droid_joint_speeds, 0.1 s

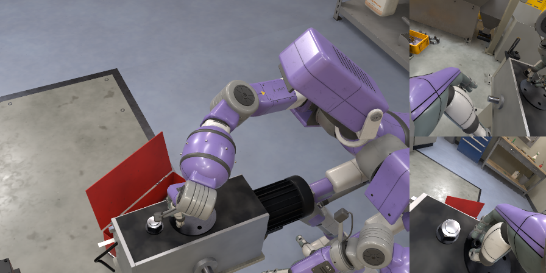R joints 156 -3 -113 55 101 -115 150, 654 -44 641, 0 0 -100, -18 -98 0, 19, tips 15 30 124, 24 64 126, 7 64 125, -10 40 66. L joints 59 71 11 144 80 -74 96, 489 177 676, 7 -74 -67, -91 -33 27, 96, tips 15 12 123, 21 -106 124, 4 -106 125, -13 -107 122. Torso joints 4. Camera 959 648 1690, -33 -62 -71, -90 43 4

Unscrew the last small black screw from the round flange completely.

[-0.01, -0.01, 0.01, -0.02, -0.01, -0.01, 0.00, 0.80, 0.000, 0.000, 0.000, 0.000, 0.000, 0.000, 0.000, 0.000, 0.000, 0.000, 0.000, 0.000, -0.04, -0.02, 0.04, -0.01, 0.00, -0.01, -0.02, 0.00, 0.000, 0.000, 0.000, 0.000, 0.000, 0.000, 0.000, 0.000, 0.000, 0.000, 0.000, 0.000, 0.000]
